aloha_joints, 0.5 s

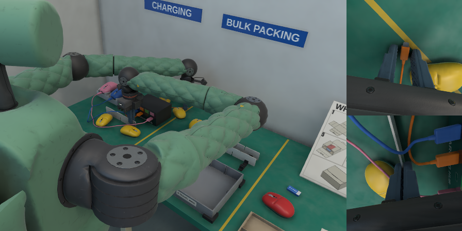R joints 81 25 -89 111 -99 91 -167, 654 61 38, 0 0 -100, 95 -30 0, 1. L joints 84 10 -91 69 85 -85 -14, 905 -111 13, 0 -1 -100, -96 -28 0, 22. Torso joints 579. Base. Camera -251 -452 750, 79 27 -55, 35 -93 4
[1.463, 0.173, -1.587, 1.202, 1.476, -1.488, -0.253, 0.20, 1.417, 0.428, -1.546, 1.933, -1.725, 1.589, -2.908, 0.01, 0.579, 0.000, 0.000, 0.000]

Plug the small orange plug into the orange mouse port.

[1.466, 0.177, -1.599, 1.207, 1.484, -1.481, -0.199, 0.20, 1.415, 0.428, -1.547, 1.932, -1.728, 1.586, -2.908, 0.00, 0.582, 0.000, 0.000, 0.000]
